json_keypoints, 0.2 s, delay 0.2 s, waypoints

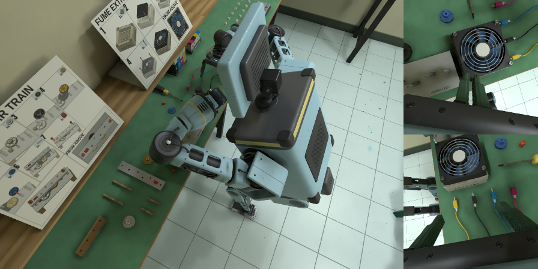R 451 -219 904, 1 50 -86, 100 0 1, 110. L 392 -8 911, 33 -19 -93, -50 -86 0, 8. Base. Camera 119 595 1892, 21 -43 -88, -90 -43 0
{"right": {"points": [450.0, -279.4, 1008.0, 386.0, -219.0, 903.7, 516.0, -219.1, 904.9]}, "left": {"points": [352.9, 15.1, 1022.4, 385.2, -20.0, 911.4, 399.2, 4.0, 911.3]}, "base": [0.0, 0.0, 0.000]}

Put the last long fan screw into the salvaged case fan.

{"right": {"points": [450.1, -279.2, 1008.0, 386.1, -218.4, 903.8, 516.1, -218.9, 904.8]}, "left": {"points": [351.9, 14.4, 1019.4, 386.1, -17.3, 908.4, 396.2, 0.0, 908.4]}, "base": [0.0, -0.1, 0.000]}
